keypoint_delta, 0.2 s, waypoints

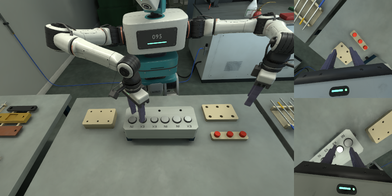R -76 507 397, 0 100 0, -64 0 77, 55. L 436 483 446, 1 100 1, -60 1 -80, 54. Base. Camera 664, -5 71 71, 100 7 0

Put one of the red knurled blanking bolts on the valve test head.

R451487502500500500500500500 L462528475504499509493501488 B500500500
